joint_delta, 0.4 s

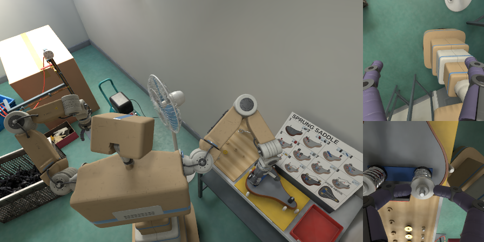R joints 130 42 82 126 59 11 -26, 21 -579 116, 0 0 -100, -55 84 0, 30, tips 0 -25 130, 0 22 131. L joints 134 34 -105 117 -83 35 -100, 331 238 264, 0 0 -100, 0 -100 0, 126, tips 0 75 146, 0 -74 147. Torso joints 498. Base. Camera -414 -197 1203, 63 -3 -77, -13 -99 -7

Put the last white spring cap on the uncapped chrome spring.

R497503508500497493501485t500506497i500490496 B500500500
